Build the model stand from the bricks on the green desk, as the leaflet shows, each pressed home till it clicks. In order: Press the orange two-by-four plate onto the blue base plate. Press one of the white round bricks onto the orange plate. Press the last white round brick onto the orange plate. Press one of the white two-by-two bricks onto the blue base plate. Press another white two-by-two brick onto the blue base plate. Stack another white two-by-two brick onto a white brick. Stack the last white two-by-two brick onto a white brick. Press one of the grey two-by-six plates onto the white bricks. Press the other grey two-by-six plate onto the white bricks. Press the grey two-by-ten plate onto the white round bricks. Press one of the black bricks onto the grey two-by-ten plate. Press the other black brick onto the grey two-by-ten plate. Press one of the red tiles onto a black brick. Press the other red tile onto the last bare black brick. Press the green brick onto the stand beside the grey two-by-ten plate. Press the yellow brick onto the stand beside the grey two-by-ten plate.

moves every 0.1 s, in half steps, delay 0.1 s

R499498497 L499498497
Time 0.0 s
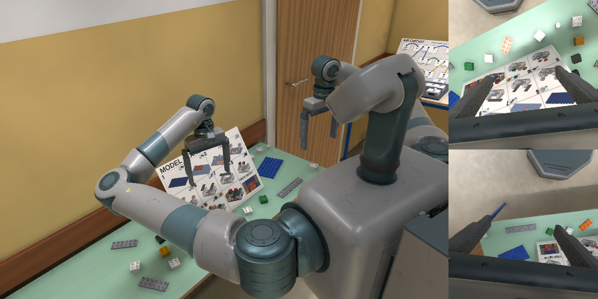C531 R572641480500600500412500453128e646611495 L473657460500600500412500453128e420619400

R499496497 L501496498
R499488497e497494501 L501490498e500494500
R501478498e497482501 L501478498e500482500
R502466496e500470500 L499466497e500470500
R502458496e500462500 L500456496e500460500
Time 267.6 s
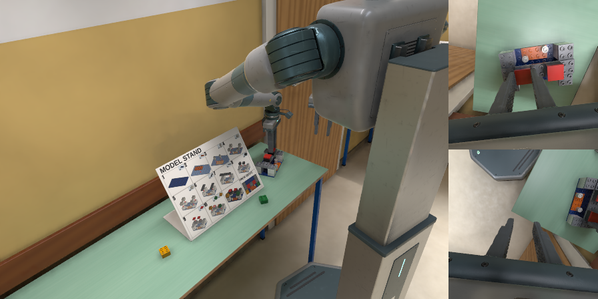C531 R594666538500600500410500544039e673599567 L542695560500600500456500410031e486596503

L498500495
hold
hold
hold
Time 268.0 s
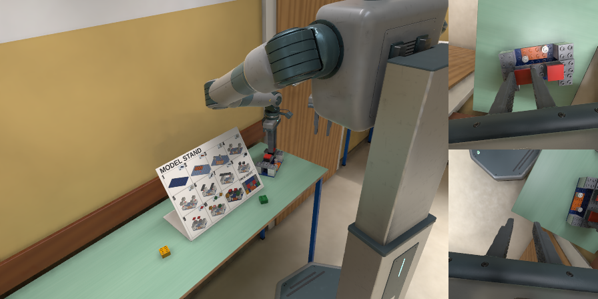C531 R594666538500600500410500545039e673599567 L542695560500600500456500410031e486596503

R511492505 L497500497500500500515
R524486515 L498496495500500500508
R550484530 L498478490
R568488538 L498458475500496500500
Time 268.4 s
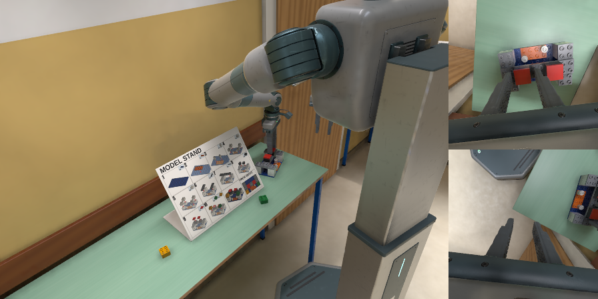C531 R596665540500600500410500544039e675598567 L542695559500600500456500410039e486596503

R582496547 L486452439500490500507
R583504549 L477460401500482500500
R573510543 L463476375500472500500
R556514532 L459488369500466500500
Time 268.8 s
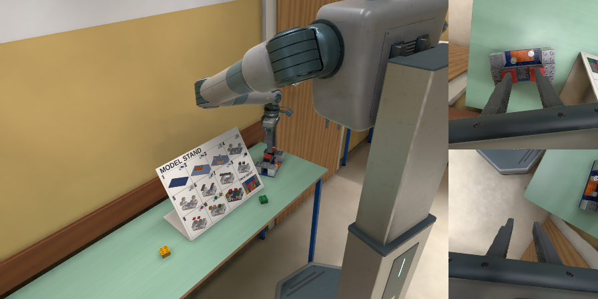C531 R610664548500600500410500545039e691589563 L539688548500600501463500407046e478594500

R534512518 L457502368498462499500
L460512367498460499500
L463520366498460499500
L465524365498460499500
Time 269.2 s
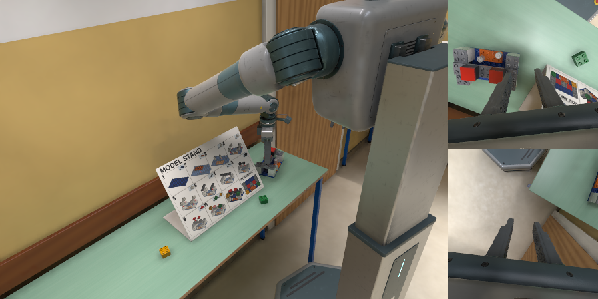C531 R616666552500600500410500544039e699584560 L532689526500600501485501401046e464596485

L467530366498460499500
L467538370500460500500
L469548377500464500500
L469556391500470500500
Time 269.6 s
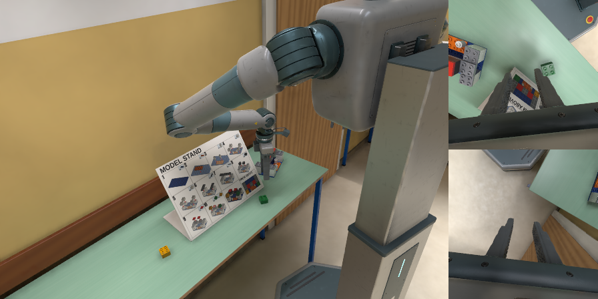C531 R616666552500600500410500544039e699584559 L526694504500600501509501400046e455603467

L476560418500480500500
L485556447500488500500
L495540473500494500500
hold
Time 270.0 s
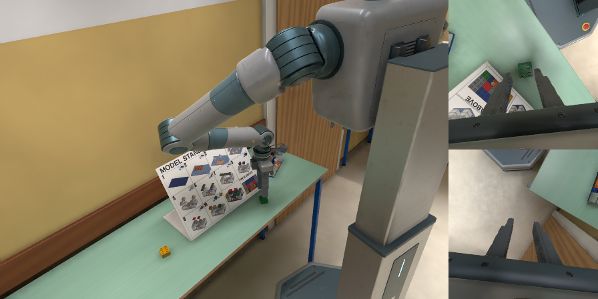C531 R616666552500600500410500545039e699584559 L522704490500600501521501402046e452609452

hold
hold
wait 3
R497498497
L500500500
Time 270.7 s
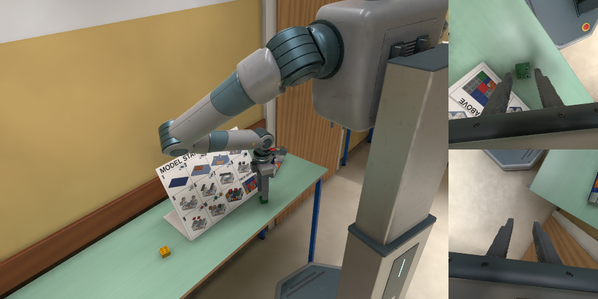C531 R616666552500600500410500544039e699584560 L522706490500600501521501402046e452610451

hold
hold
hold
L503508499
L505520498
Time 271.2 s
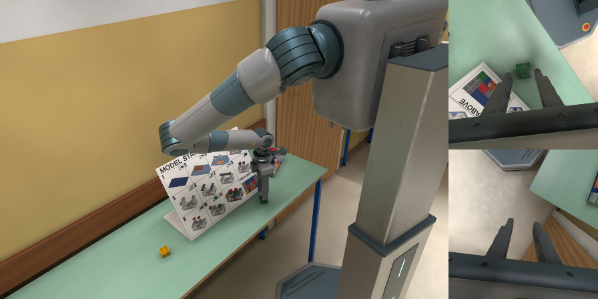C531 R616666552500600500410500545039e699584560 L522706490500600501521501402046e452610451

L506530496
L504532495
L502526496
L501516498
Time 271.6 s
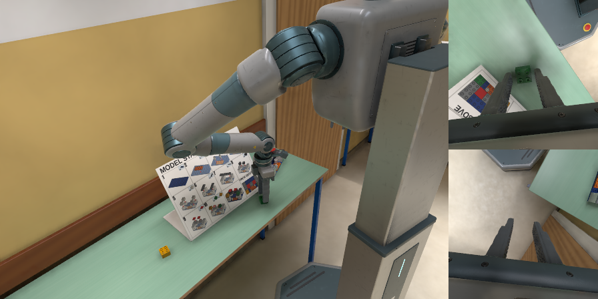C531 R616666552500600500410500545039e699584560 L523710490500600500521500402046e454612451

L500508500
hold
hold
L501498498500498500460
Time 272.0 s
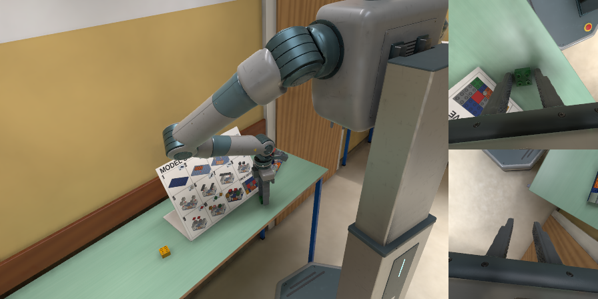C531 R616666552500600500410500545039e699584560 L523713490500600500521500402046e455613451

L501498498500498500460
L501498498500500500460
L501498498500500500490
L499498497500500500490
L499498497500500500490
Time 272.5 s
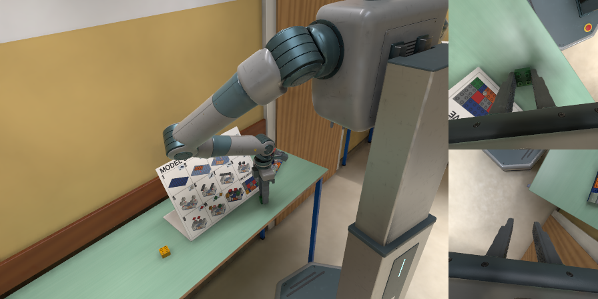C531 R616666552500600500410500545039e699584560 L523712490500600500522500402030e455613451

hold
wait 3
L504476502
L511452510500504500500
L531432534500508500500e504478553
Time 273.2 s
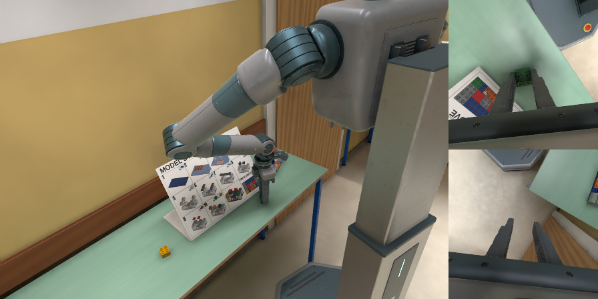C531 R616666552500600500410500545039e699584560 L523712490500600500522500402030e455613451

L552428555500516500500e521480583
L570434578500522500500e541484607
L579444587500528500500e555484614
L575458594500532500500
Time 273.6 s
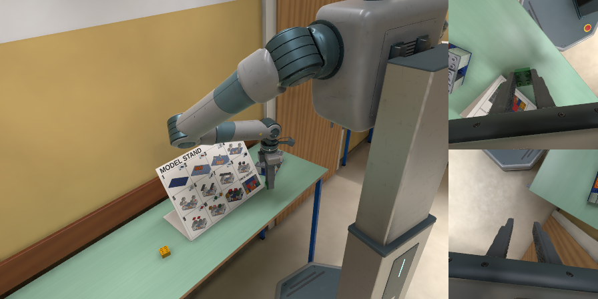C531 R616666552500600500410500545039e699584560 L532699500500600501512501401030e457610462

L569466598500536500500
R500498496 L562470604500536500500
L557472606500536500500
L548476610500534500500
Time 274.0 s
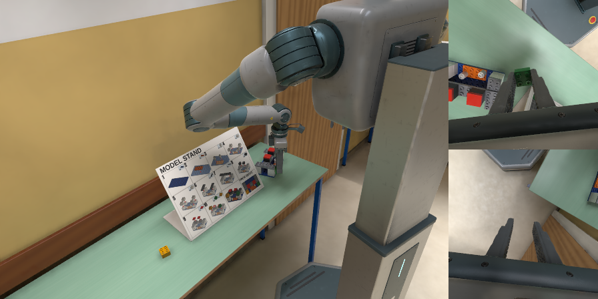C531 R616666552500600500410500545039e699584560 L543694515500600500494500400030e468606482

L539482615501534498500
L531488620503534499500
L523492623503534499500
L512498627503532499500
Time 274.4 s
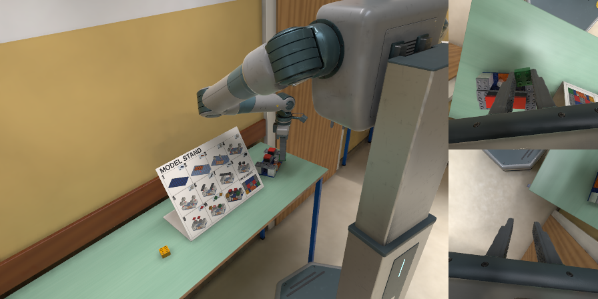C531 R616666552500600500410500545039e699584560 L552691538500600499471499404030e479601496

L505508623502526501500
L500522604502518501500
L501536575503510499500
L499536541503506499500
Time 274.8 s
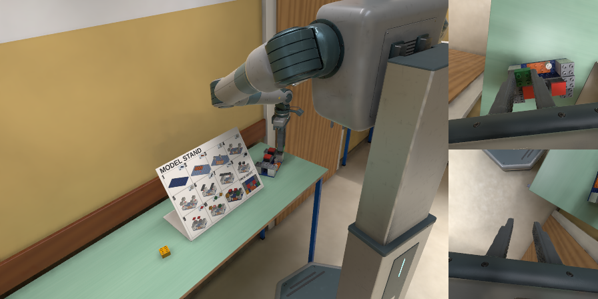C531 R616666552500600500410500545039e699584560 L553693559500600499457499410030e491597506

L497526516
L499514502
hold
L501504498
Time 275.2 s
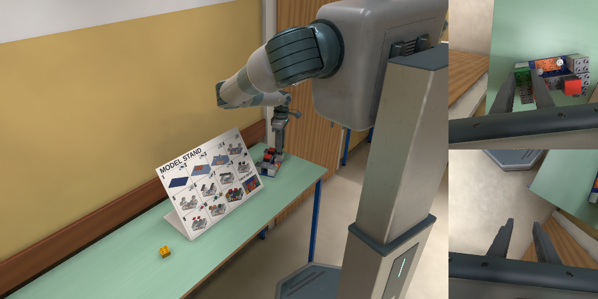C531 R616666552500600500410500545039e699584560 L553698563500600500455500411030e496599507

hold
hold
hold
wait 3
L500496496
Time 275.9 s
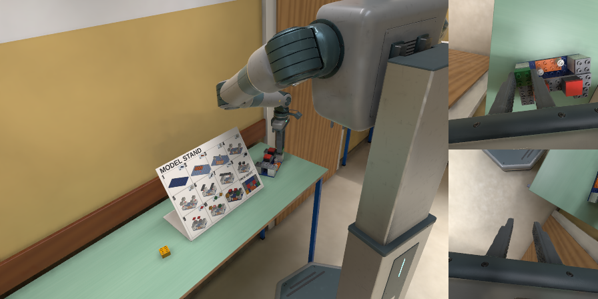C531 R616666552500600500410500545039e699584560 L553698563500600500455500411030e496599507

hold
hold
L497498497
hold
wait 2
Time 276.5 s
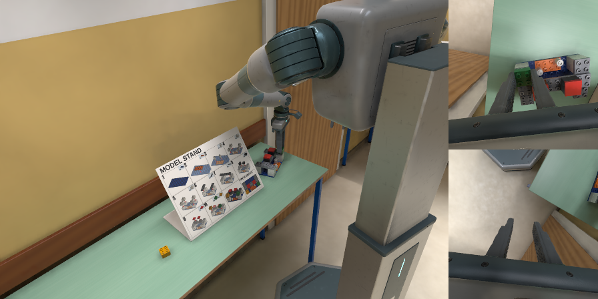C531 R616666552500600500410500545039e699584560 L553698562500600500455500411030e496599507

L500498500
hold
L500502500
L500502500
L498504499
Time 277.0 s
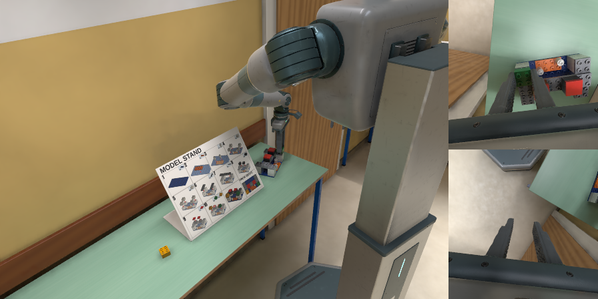C531 R616666552500600500410500545039e699584560 L553698563500600500455500411030e496599507

L498502499
L499504497
L499508497
L499510497
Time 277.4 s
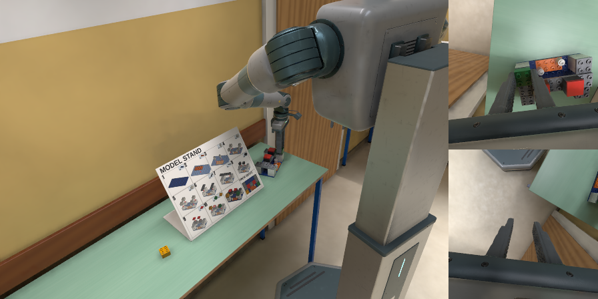C531 R616666552500600500410500545039e699584560 L553699563500600500455500411030e497599507

L501516498
L501520498
hold
hold
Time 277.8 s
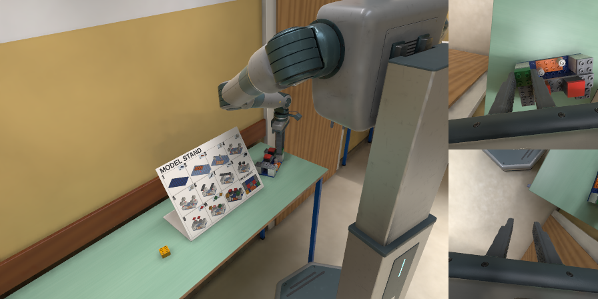C531 R616666551500600500410500544039e699584560 L553700563500600500455500411030e498600507

L501506498
L501500498
L501498498
hold
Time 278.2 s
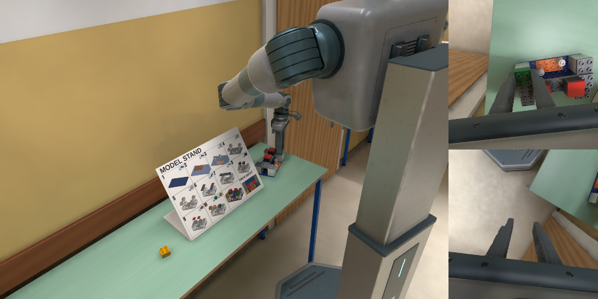C531 R616666552500600500410500544039e699584560 L553700563500600500455500411030e498600507

hold
hold
L500498496500500500515
L500498496500500500509
hold
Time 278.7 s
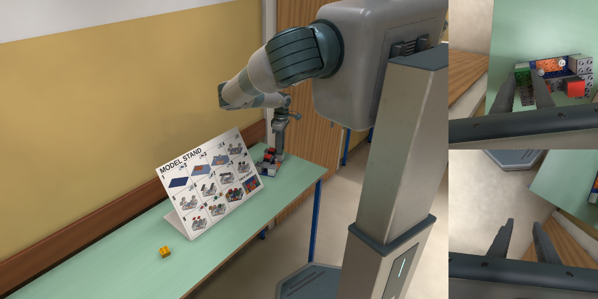C531 R616666552500600500410500545039e699584560 L553700563500600500455500411039e498600507

hold
L499484497
L498458499
L490436484
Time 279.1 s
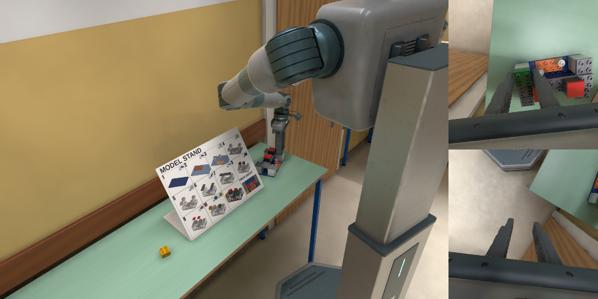C531 R616666552500600500410500545039e699584560 L553700563500600500455500411039e498600507

L472428456
L452438423500500500506
L438454401500502500500
L429468388498504499500
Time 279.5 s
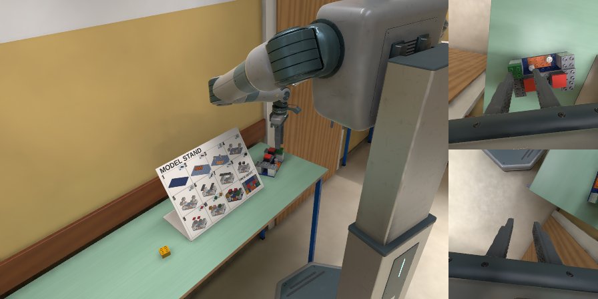C531 R616666552500600500410500544039e699584560 L549689558500600501455501411043e487594505

L424478383498508499500
L419484383498510499500
L419490385498510499500
L418494387497512501500
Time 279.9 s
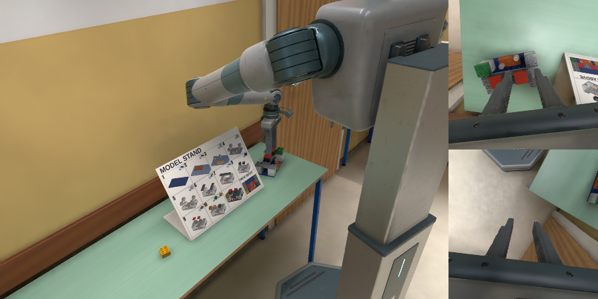C531 R616666552500600500410500544039e699584560 L537684539500600501452501412045e469591494

L419496385497512501500
L418496387497514501500
L418494387498514499500
L417494389498514499500
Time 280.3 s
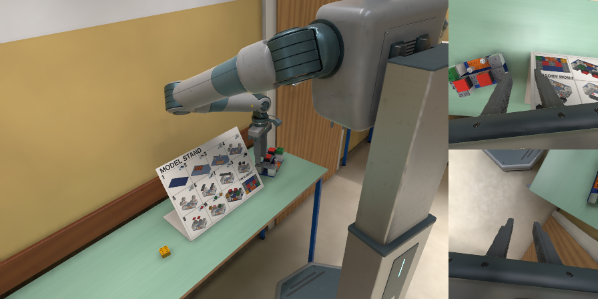C531 R616666552500600500410500544039e699584560 L522683519500600501446500416045e453588478

L418498387500514500500
L417502389500516500500
L413506392500516500500
L412506395497514501500
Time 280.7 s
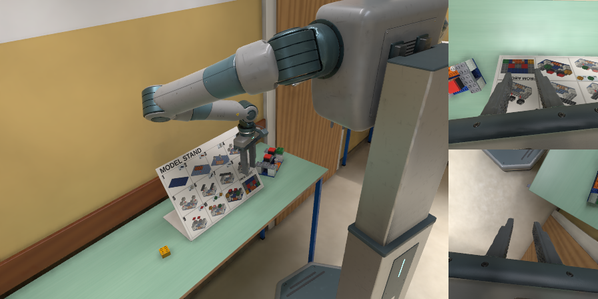C531 R616666552500600500410500545039e699584560 L508683501500600501438501421045e440584459

L411506397497514501500
L409504401497514501500e461456379
L404502403500516500500e468446375
L401502404500514500500
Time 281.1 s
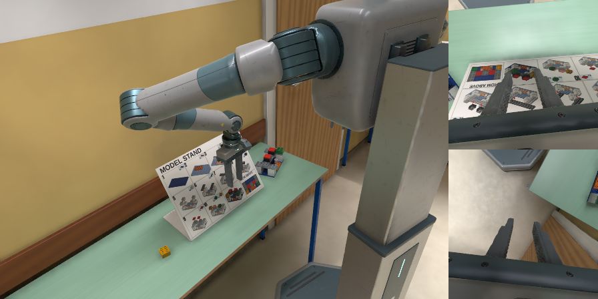C531 R616666551500600500410500545039e699584560 L492684483500600500431500427045e432578437

L400506406500514500500
L400510407499514502500
L399512409499514502500
L396512410500514500500
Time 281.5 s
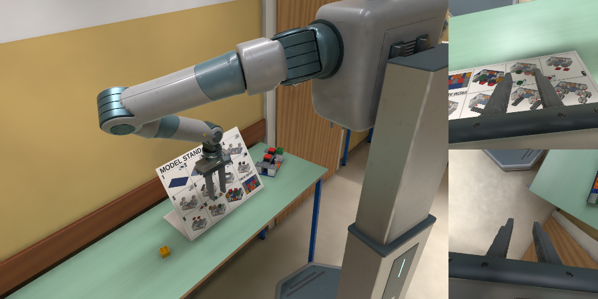C531 R615666551500600500410500545039e699584560 L475685467500600500425501434045e429569414

L394514409500514500500
L395516407500514500500
L398520406499514502500
L401522410499512502500
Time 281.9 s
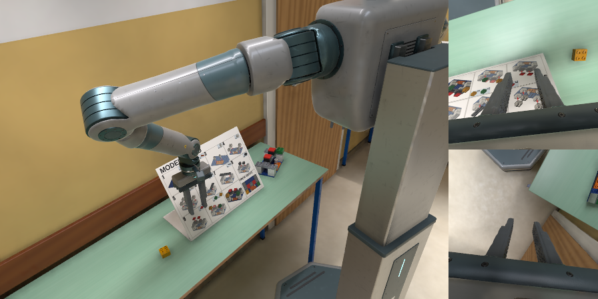C531 R615666551500600500410500545039e699584560 L456688451501600500420501440045e431562395

L404524416499510502500
L408536422500508500500
L413552427502506501500
L427566438e501520503
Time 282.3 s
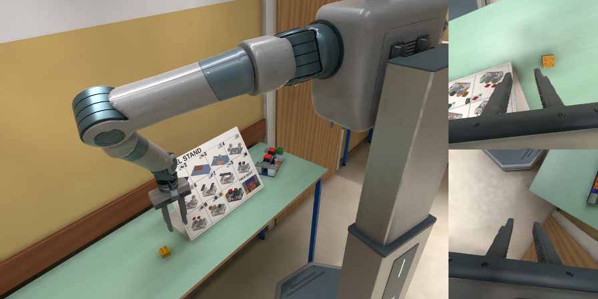C531 R615666551500600500410500545039e699584560 L439692437501600500416501446045e433559384

Re498496504 L449570457501502503500
L472556478499502502500
L489530490
L499510497
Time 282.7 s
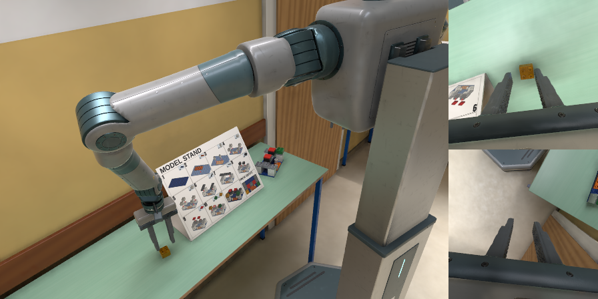C531 R615666551500600500410500545039e699584560 L429704428501600500415501447045e433563386

hold
hold
hold
hold
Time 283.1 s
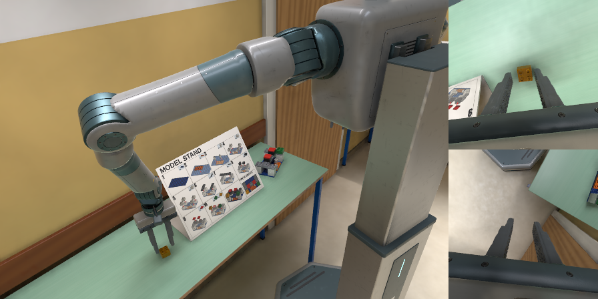C531 R615666551500600500410500545039e699584560 L428706428500600500415500448045e433563387

L504498502
L505498503
hold
hold
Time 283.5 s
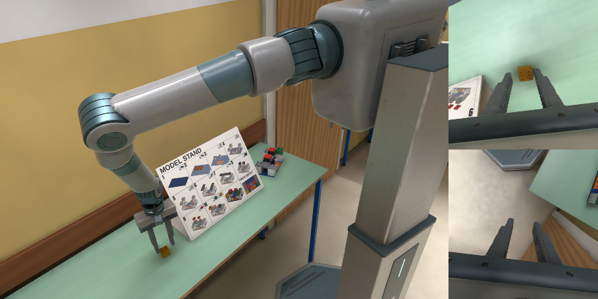C531 R615666551500600500410500545039e699584560 L429706428500600500415500448045e433563388

hold
L493506501
L488516503
L487524500
L494528499
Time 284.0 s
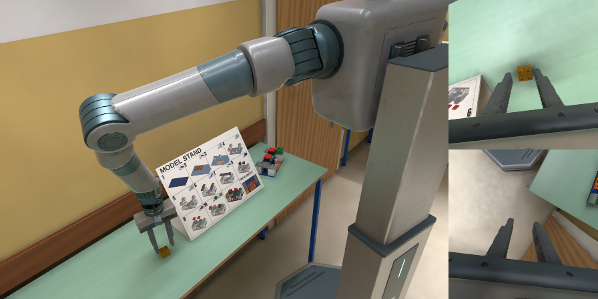C531 R615666551500600500410500545039e699584560 L428707429500600500415500448045e433564389

L497526497
L501520498
L501514498
L501510498
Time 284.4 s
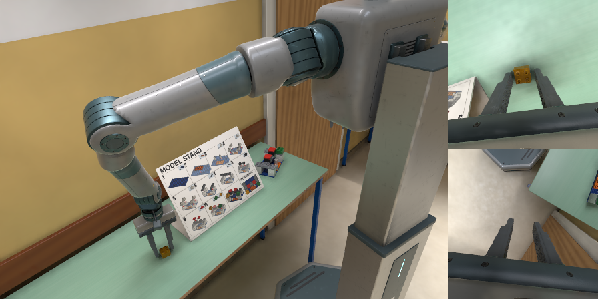C531 R615666551500600500410500545039e699584560 L427712429500600500415500448045e432567392

hold
hold
L502498501
L502498501500500500460
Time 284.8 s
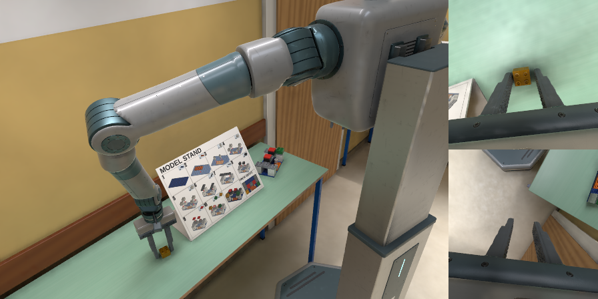C531 R615666551500600500410500545039e699584560 L426713429500600500415500448045e432568393

L502498501500500500460
L502498501499500502466
hold
hold
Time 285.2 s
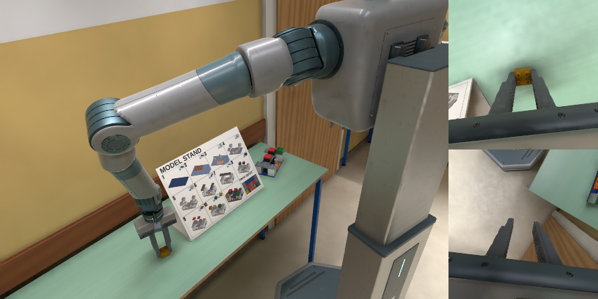C531 R615666551500600500410500545039e699584560 L426713429500600500415500448030e432569394

hold
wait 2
L508472502
L519446507
L548422516503498499500
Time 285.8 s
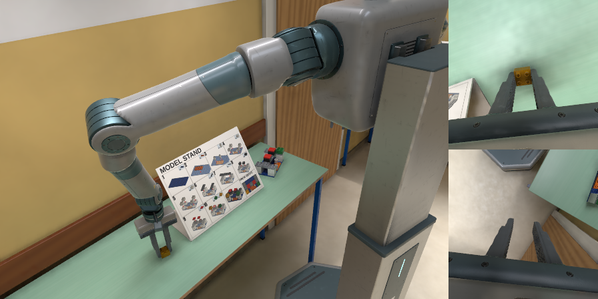C531 R615666551500600500410500545039e699584560 L427713429500600500415500448030e432568393

L578416521501496498500
L605424531501494498500
L618438539500490500500
L626454547500488500500
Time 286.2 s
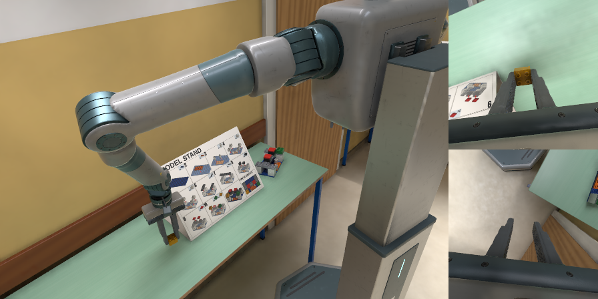C531 R615666551500600500410500545039e699584560 L435701432500600500416500446030e434561384

L627462550501486498500
L627470554501486498500
L626474556501484498500
L624482560500484500500e487552580
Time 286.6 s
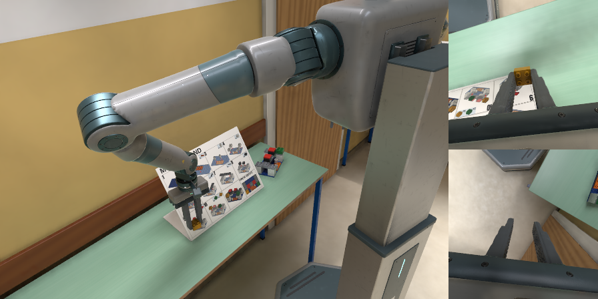C531 R615666551500600500410500545039e699584560 L459692441500600500420500440030e433564387

L621486563500482500500e489558596
L618490568500482500500
L618490574501482498500
L614490582501484498500
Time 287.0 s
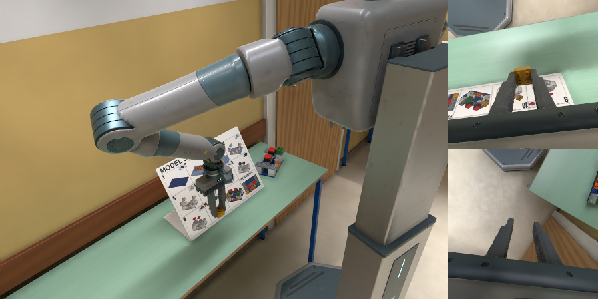C531 R615666551500600500410500545039e699584560 L480689452500600500427500432030e431573402

L612490591501484498500
L607492598501484498500
L602496602500484500500e538570647
L595498608500484500500
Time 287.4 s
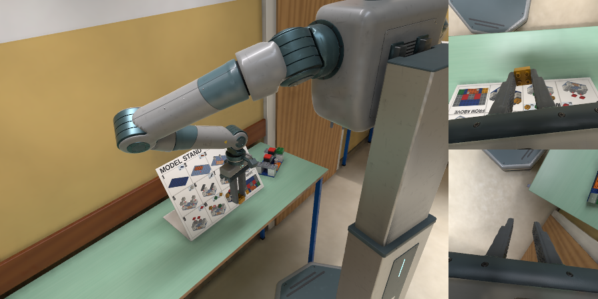C531 R615666551500600500410500545039e699584560 L499688467500600500434500425030e434587424

L587498613500484500500
L581500615500482500500
L578500618503482499500
L573502619503484499500
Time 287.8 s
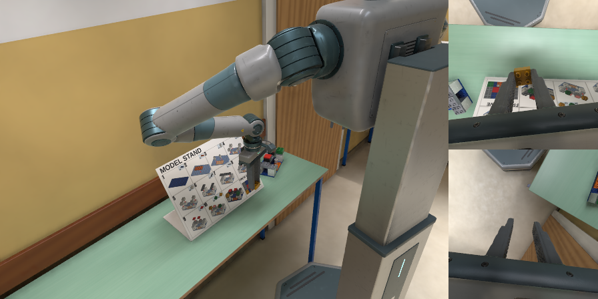C531 R616666552500600500410500545039e699584560 L515688486500600500442500418030e443597448

L564502624503484499500
L557506624500486500500
L555508620500488500500
L556514618502490501500
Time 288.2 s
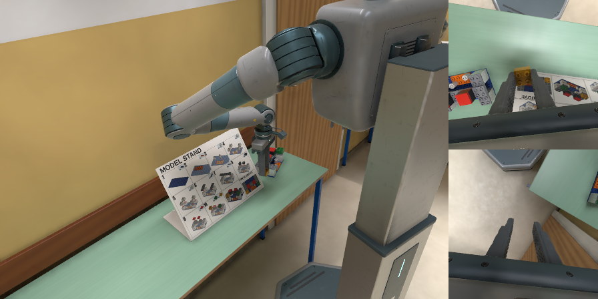C531 R616666552500600500410500545039e699584560 L527689508500600500451500413030e455603467

L553520615503492499500
L543530602
L531538580
L518534546
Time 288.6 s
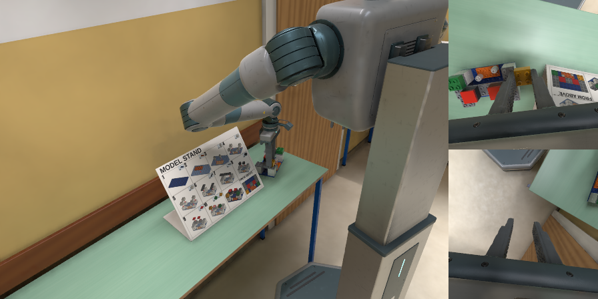C531 R616666552500600500410500545039e699584560 L536692528500600499455500411030e468606482

L509524519
L501512503
L498506499
hold
